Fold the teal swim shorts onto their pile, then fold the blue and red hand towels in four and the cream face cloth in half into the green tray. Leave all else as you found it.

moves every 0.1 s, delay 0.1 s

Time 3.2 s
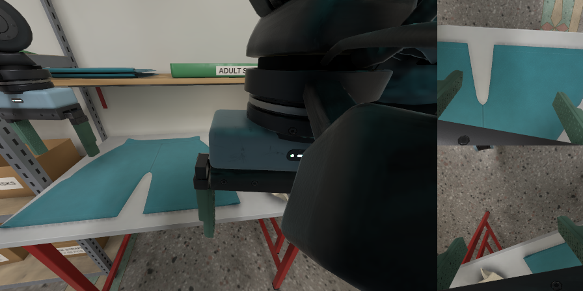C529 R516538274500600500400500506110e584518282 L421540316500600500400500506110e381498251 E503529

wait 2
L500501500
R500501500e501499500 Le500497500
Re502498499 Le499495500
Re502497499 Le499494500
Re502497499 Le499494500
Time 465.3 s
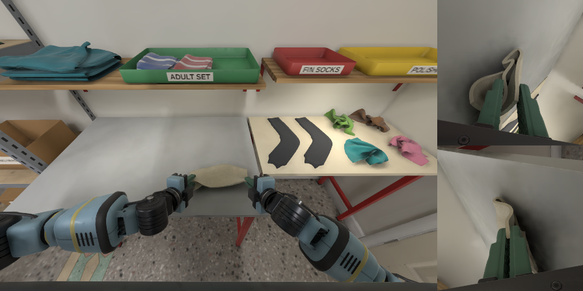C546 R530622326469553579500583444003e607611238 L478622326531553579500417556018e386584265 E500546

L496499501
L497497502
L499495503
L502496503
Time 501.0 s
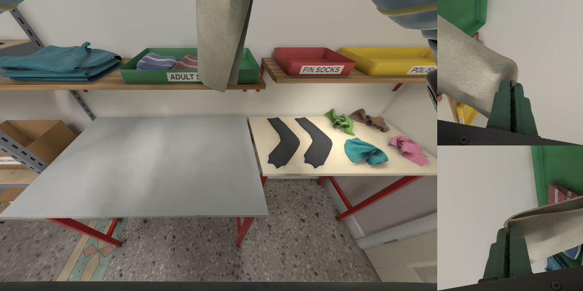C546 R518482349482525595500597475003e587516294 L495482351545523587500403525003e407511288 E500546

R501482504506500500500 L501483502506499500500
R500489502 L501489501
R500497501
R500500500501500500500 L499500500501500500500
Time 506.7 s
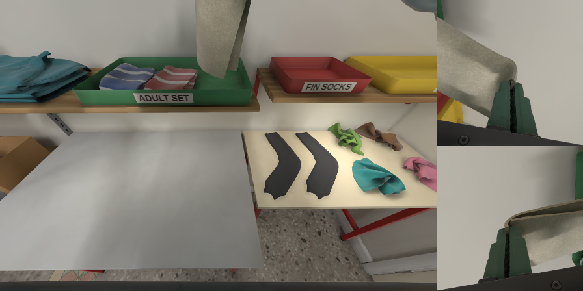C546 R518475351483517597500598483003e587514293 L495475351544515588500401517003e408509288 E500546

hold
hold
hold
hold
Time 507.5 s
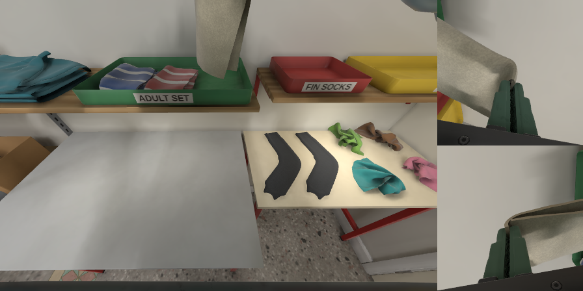C546 R518475351483517597500598483003e587514293 L495475351544515588500401517003e408509288 E500546

hold
hold
hold
hold
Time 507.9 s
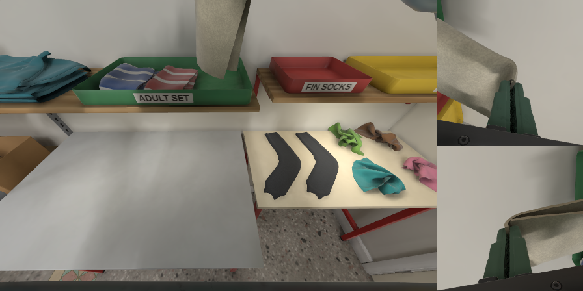C546 R518475351483517597500598483003e587514293 L495475351544515588500401517003e408509288 E500546

hold
hold
hold
hold
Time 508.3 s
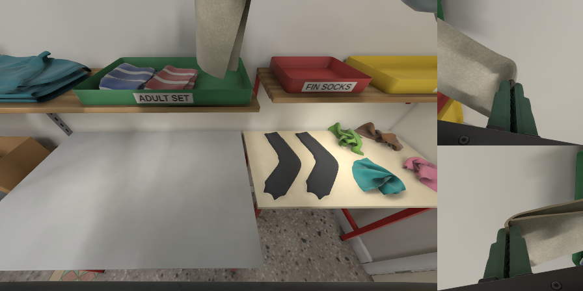C546 R518475351483517597500598483003e587514293 L495475351544515588500401517003e408509288 E500546

hold
R500500501 L500500501
R500500507 L500500507
R499500513 L499500513
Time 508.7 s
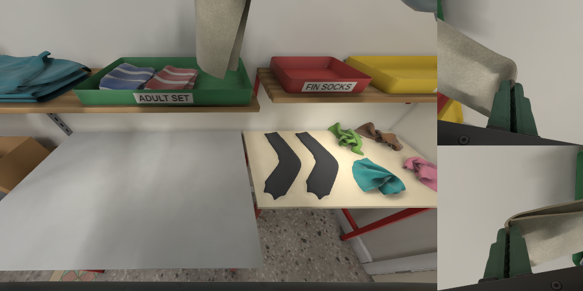C546 R518475352483517597500598483003e587514293 L495475352544515588500401517003e408509288 E500546

R499501517 L499501517
R499501519 L500501518
R500501520 L500501520
R500501520 L499501521
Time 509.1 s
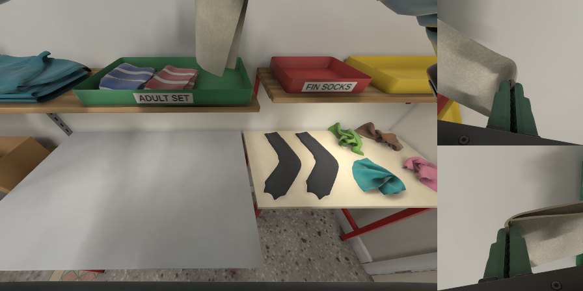C546 R518476359483517597500598482003e585514294 L495475359544516588500402517003e411510289 E500546

R499501522 L499502522
R499501523 L499502523
R500502524 L499502523
R500502524 L500502523
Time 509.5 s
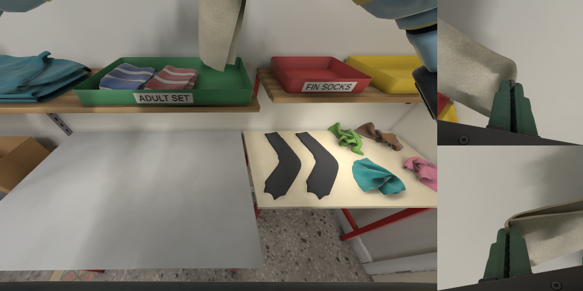C546 R517476369483517597500598482003e582515295 L495476369544516588500402517003e414511291 E500546

R499502524 L500503524
R500503524500500500500 L499503525
R499504525 L500504525500499500500
R500505525500500500500 L500505524
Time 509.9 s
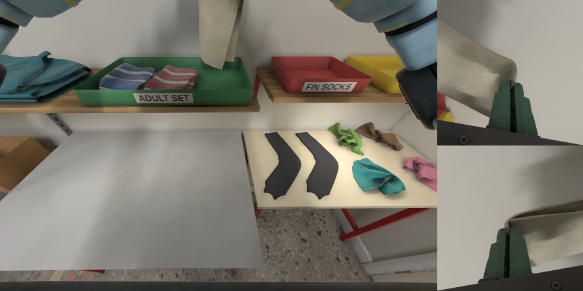C546 R517477380483518597500598482003e578516296 L495477380544516588500402517003e419512293 E500546

R500506523 L500506523500500500500
R500506522500500500500 L499506523
R500507521 L499507521500500500500
R500508519500500500500 L500509519e511499502
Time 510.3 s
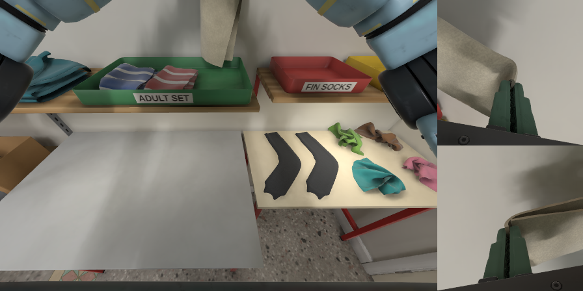C546 R517480390482519597500598481003e573516296 L495480390544516588500402518003e426513295 E500546

R500510516499500500500 L500510517499500500500e510499501
R500511514 L500510514499500500500e510502502
R500512512499500500500 L500512512
R500511510 L500512510499500500500
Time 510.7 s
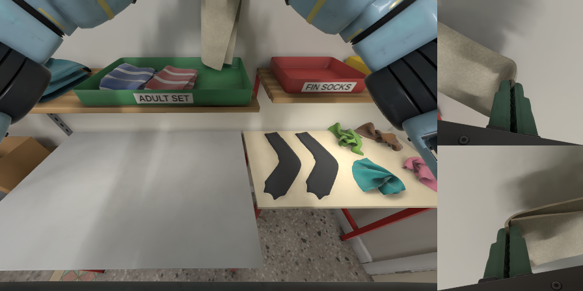C546 R517484397483520596500598480003e569517297 L495484397544518588500402520003e430513295 E500546

R500506505 L500506506
R500503501500500500500
L500500499
R500499500
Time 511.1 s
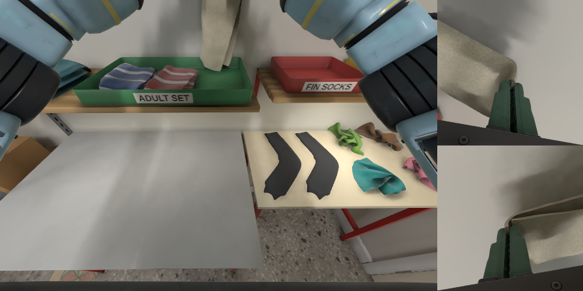C546 R517487399482521596500598479003e568518297 L495487399544519588500402521003e432515296 E500546

hold
hold
hold
L500499500
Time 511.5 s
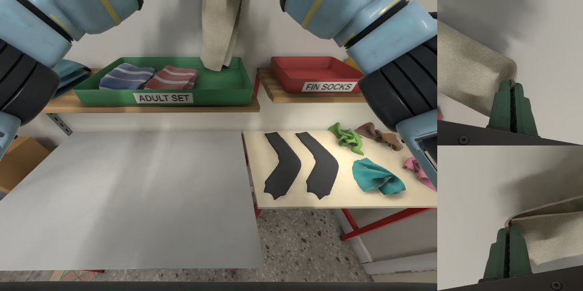C546 R517487399482521596500598479003e567518297 L495487399544519588500402521003e432515296 E500546

hold
R500499499
hold
L500500500
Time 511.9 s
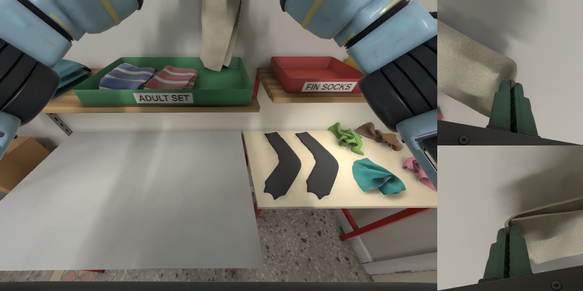C546 R517487399482521596500598479003e568518297 L495487399544519588500402521003e432515296 E500546

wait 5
R500500496499500500500 L500500496499500500500
R501500492497500500500 L501500492498500500500
R502500489496500500500 L501499489497500500500
R502500488496500500500 L501500488496500500500
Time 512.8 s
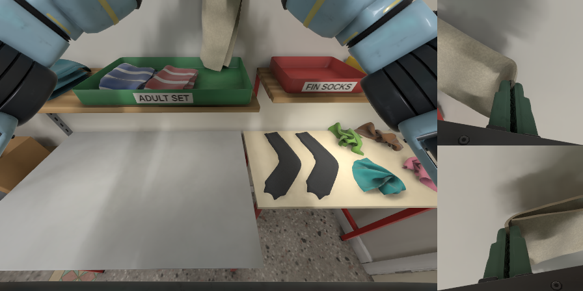C546 R517487397482523596500597477003e568518297 L495487398544520588500403522003e431515296 E500546

R501501487496500500500 L502500487496500500500
R501501488497500500500 L501501488496500500500
R501501490497500500500e507496498 L501502489496500500500
R501502491497500500500 L501502491497500500500
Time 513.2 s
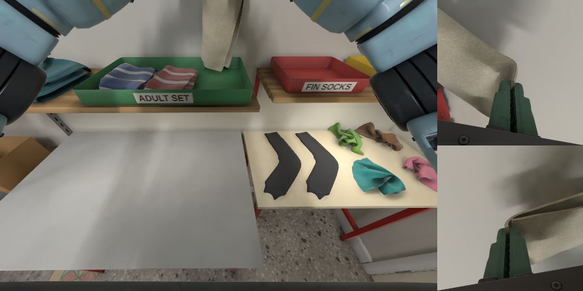C546 R518487392482528594500596472003e571518297 L496487392544525586500404528003e428514295 E500546

L501501495
R500500498499500500500 L500500499499500500500
R500500500
hold
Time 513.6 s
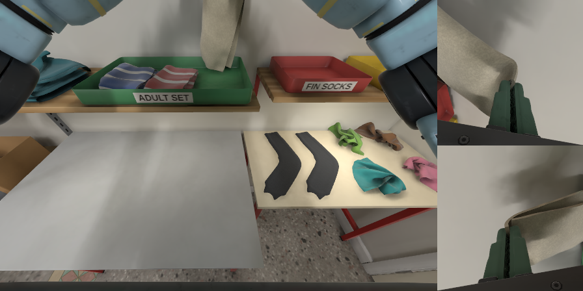C546 R518487389482530594500595469003e573516296 L496487390544527586500405531003e427513295 E500546

hold
hold
hold
hold
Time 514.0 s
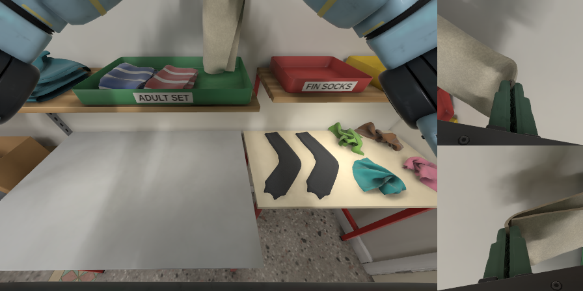C546 R518487389482530594500595469003e573516296 L496487390544528586500405531003e427513295 E500546

hold
hold
hold
hold
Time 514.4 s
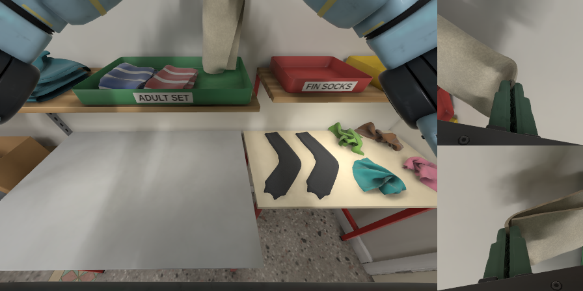C546 R518487389482530594500595469003e573516296 L496487390544528586500405531003e427513295 E500546

hold
hold
hold
hold
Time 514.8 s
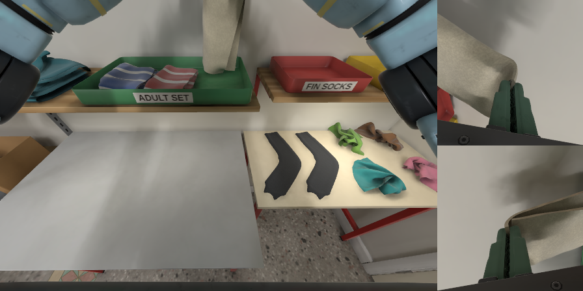C546 R518487389482530594500595469003e573516296 L496487390544528586500405531003e427513295 E500546

hold
hold
hold
hold
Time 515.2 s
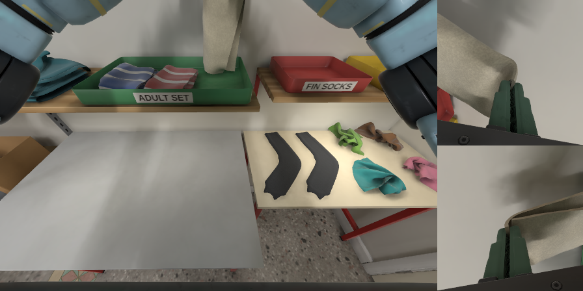C546 R518487389482530594500595469003e573516296 L496487390544528586500405531003e427513295 E500546

hold
hold
hold
hold
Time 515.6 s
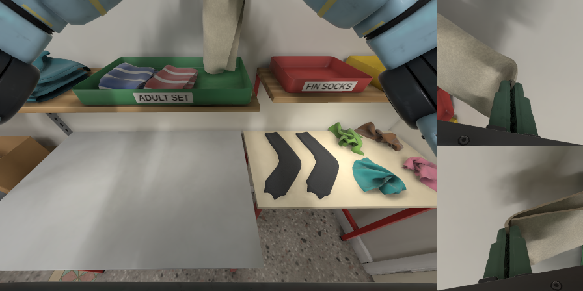C546 R518487389482530594500595469003e573516296 L496487390544528586500405531003e427513295 E500546

hold
hold
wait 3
R500500497497500500500 L500500496497500501500
R500501493494500500500 L500501493494500500500
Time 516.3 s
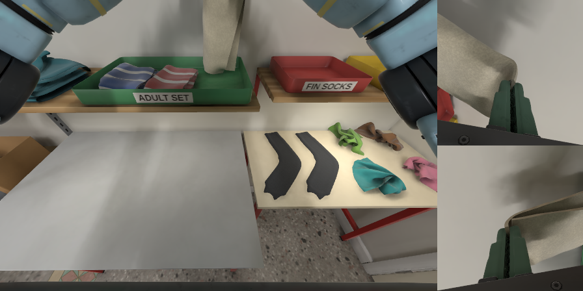C546 R518487389482531593500595469003e573516296 L496487390544528585500405531003e427513295 E500546

R500501491493500500500 L500501491493500500500
R500503491492500500500 L500502491492500500500
R499504491492500500500 L500503491492500500500
R499504490491500500500 L499505490491500500500
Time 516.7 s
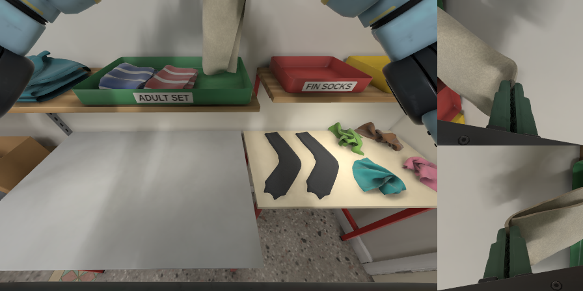C546 R518488386482541590500591459003e572514296 L496488386544537582500409541003e428511294 E500546

R499505490490500500500 L499506489490500500500
R499506489490500500500 L499506489490500500500
R499508489490500500500 L499507489490500500500
R499510489490500500500 L499509490490500500500
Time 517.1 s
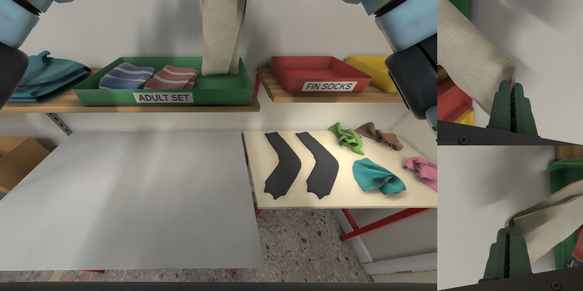C546 R517490381482552583500585447003e570511295 L495491381544548576500416553003e429510294 E500546

R499512490490500499500 L499511490490500500500
R499513491490500499500 L499513491490500500500
R499512493491501500500 L498513493491500500500
R499512494492501500500 L498513495492500500500e499499500
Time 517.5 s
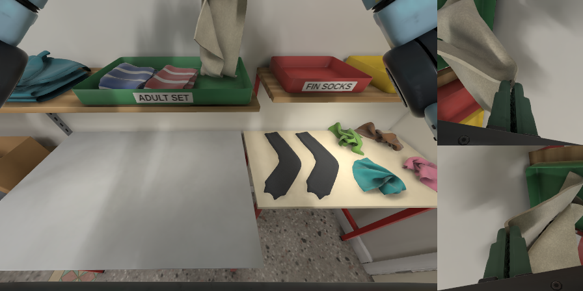C546 R517495377482564575500576435003e568510295 L495495377544558568500424565003e429509293 E500546

R498512496493500500500 L498512496493500500500
R498512497494500500500 L498512496494500500500
R499512498495500500500 L499512498494500500500
R499510498495500500500 L499509499495500500500
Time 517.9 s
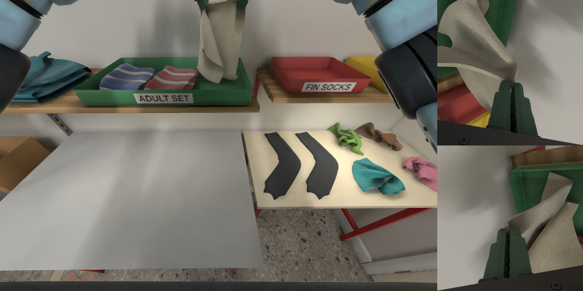C546 R516501376483571568500570428003e566511295 L494501376544565563499431572003e428510294 E500546

R500506499 L500506499
hold
hold
hold
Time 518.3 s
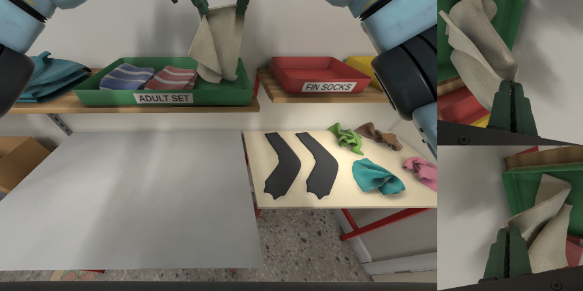C546 R516503375482573566500567426003e566512295 L494503375544567560500433574003e429511294 E500546

hold
hold
hold
hold
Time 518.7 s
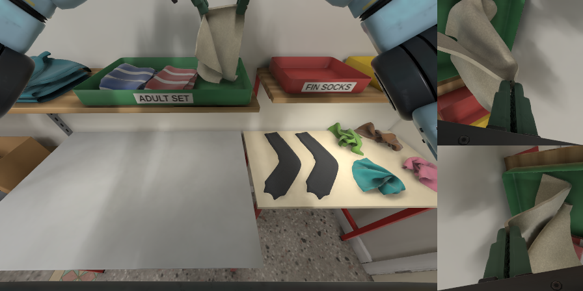C546 R516503375482573566500567426003e566512295 L494503375544567561500433574003e429511294 E500546

hold
hold
hold
hold
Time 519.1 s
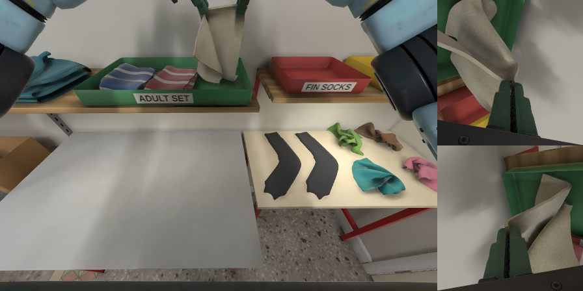C546 R516503375482573566500567426003e566512295 L494503375544567561500433574003e429511294 E500546

hold
hold
hold
hold
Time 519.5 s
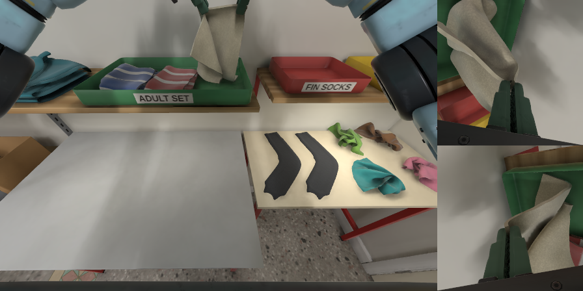C546 R516503375483573566500567426003e566512295 L494503375544567561500433574003e429511294 E500546

hold
hold
hold
R500492500503500500500 L500492500502500500500
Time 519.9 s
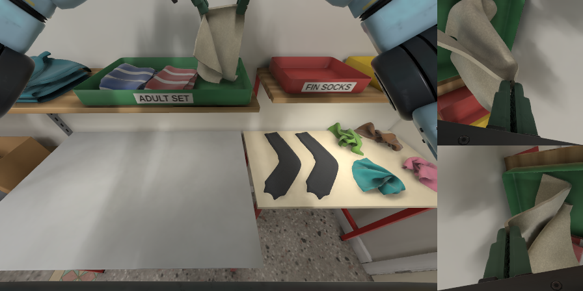C546 R516503375483573566500567426003e566512295 L494503375544567561500433574003e429511294 E500546

R500484500506500500500 L500484500505500500500
R500479499507500500500 L500478499508500500500
R500476499508500500500 L500476498509500500500
R499474499510500500500 L499475498510500500500
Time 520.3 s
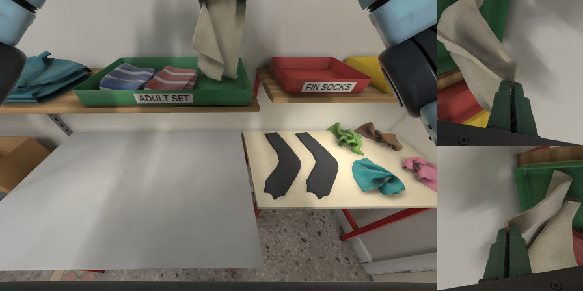C546 R516496375483567572500573432003e566510295 L494496375544561566500427568003e428509293 E500546

R499473498511500500500 L500473498510500500500
R500473496511500500500 L500473497511500500500
R500472494511500500500 L500471494512500500500e493490495
R499473493511500500500 L499472492512500500500
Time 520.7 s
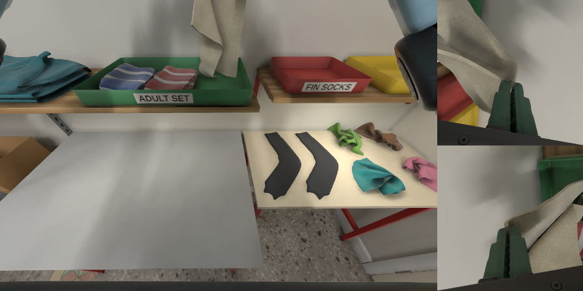C546 R516484374483555582500583444003e568507293 L494484374544550575500417556003e427506292 E500546

R498474491511499500500 L498474490511500500500
R498477489511499500500 L498478489510500500500
R498481487510500501500e511497498 L498481488509500500500
R498484486508500501500 L498484487509500500500
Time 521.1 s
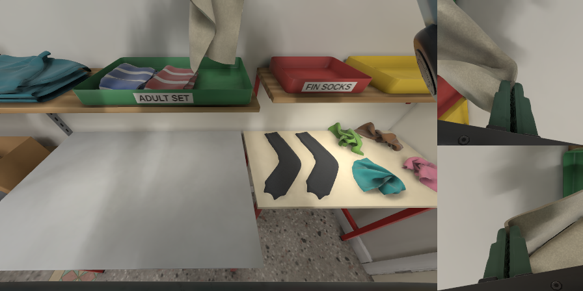C546 R515473369482541589500591458003e571505292 L493474369543538582500409542003e423503290 E500546

R498487487507500500500 L498487486508500500500
R498493492 L498493491
hold
R500500500
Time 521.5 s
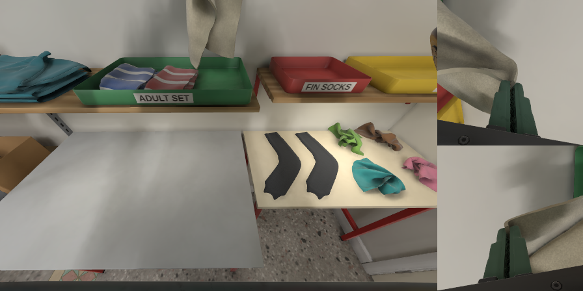C546 R514469365482534592500594465003e574505292 L492469365543531585500406534003e418503288 E500546

hold
hold
hold
hold
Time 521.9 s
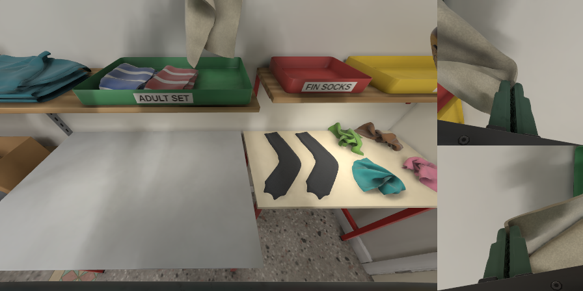C546 R514469365482534592500594465003e574504292 L492469365543531585500406534003e418503288 E500546

hold
hold
L500499500
hold
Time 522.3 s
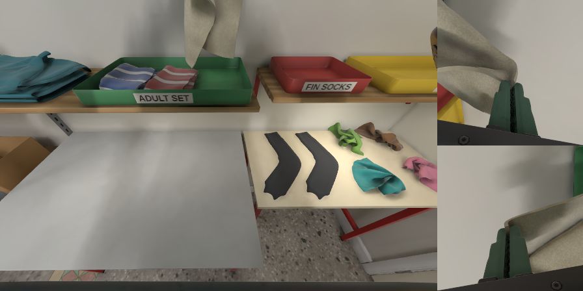C546 R515469365482534592500594465003e574504292 L492469365543531585500406534003e418503288 E500546

hold
L500500500
hold
hold
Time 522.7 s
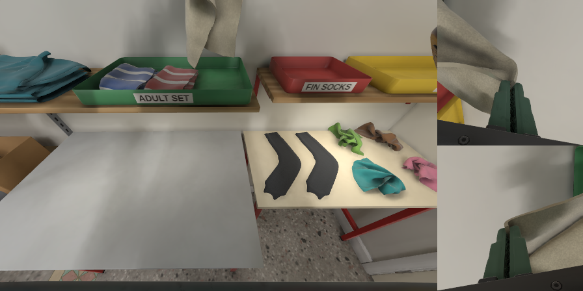C546 R515469365482534592500594465003e574504292 L492469365543531585500406534003e418503288 E500546

hold
hold
hold
hold
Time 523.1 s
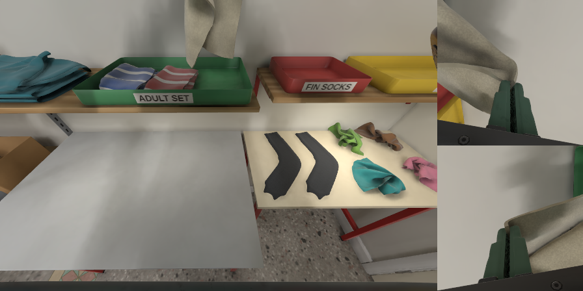C546 R515469365482534592500594465003e574504292 L492469365543531585500406534003e418503288 E500546

hold
hold
hold
hold
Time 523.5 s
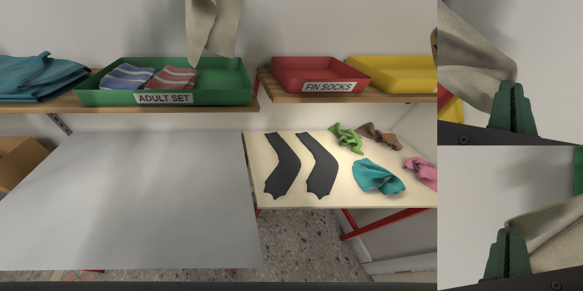C546 R515469365482534592500594465003e574504292 L492469365543531585500406534003e418503288 E500546

hold
hold
hold
hold
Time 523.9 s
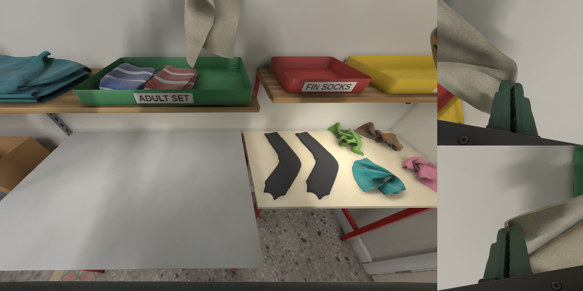C546 R515469365482534592500594465003e574504292 L492469365543531585500406534003e418503288 E500546

hold
hold
hold
hold
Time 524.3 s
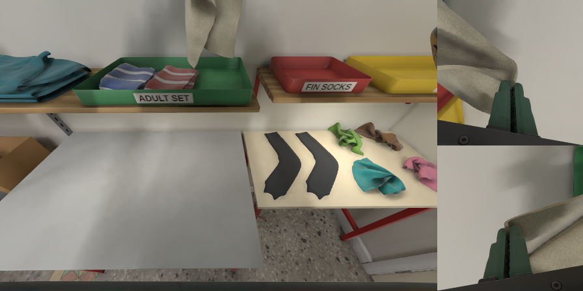C546 R515469365482534592500594465003e574504292 L492469365543531585500406534003e418503288 E500546

hold
hold
hold
hold
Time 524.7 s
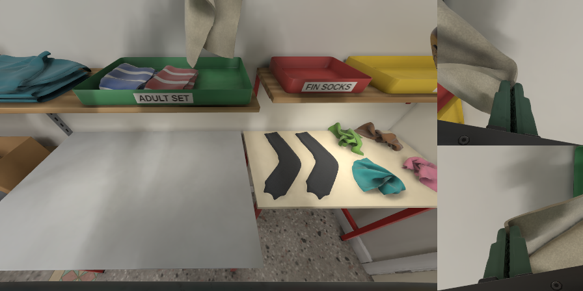C546 R515469365482534592500594465003e574504292 L492469365543531585500406534003e418503288 E500546

hold
hold
hold
hold
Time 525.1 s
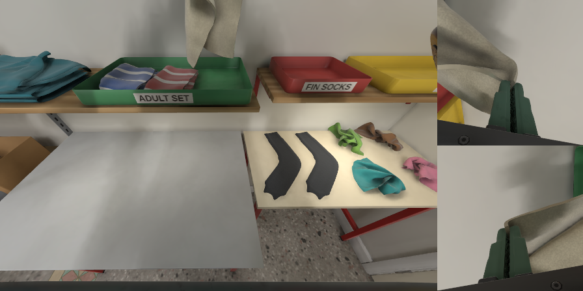C546 R515469365482534592500594465003e574504292 L492469365543531585500406534003e418503288 E500546

hold
hold
hold
hold
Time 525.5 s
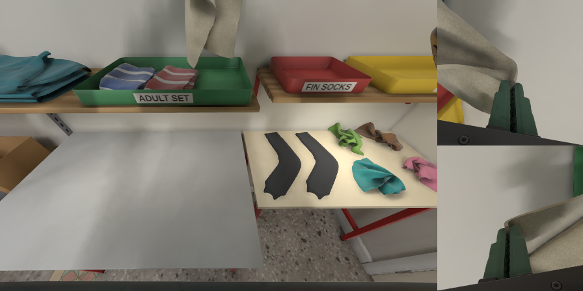C546 R515469365482534592500594465003e574504292 L492469365543531585500406534003e418503288 E500546

hold
hold
hold
hold
hold
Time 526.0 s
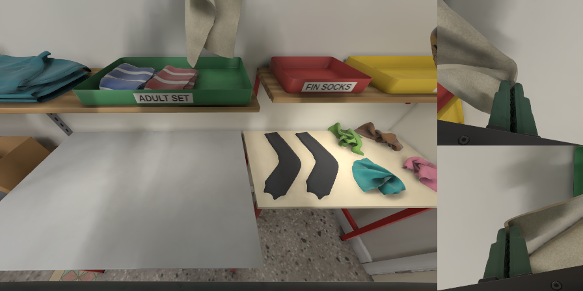C546 R515469365482534592500594465003e574504292 L492469365543531585500406534003e418503288 E500546

hold
B494501500
B483504500
R499499497501500500500 B470508500
B459512500
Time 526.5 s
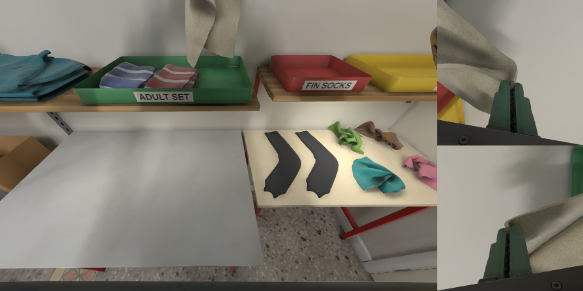C546 R515470365482535592500594465003e573504290 L492470365543531584500406535003e418503287 E500546

B450514500
B443515500
B441515500
R501499499 B443515500
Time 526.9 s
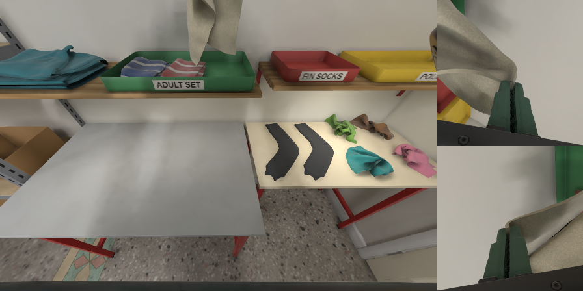C546 R514469365482534592500594465003e574505291 L492469365543531585500406535003e419503288 E500546

B447514501
B455512501
B466510500
B479506500
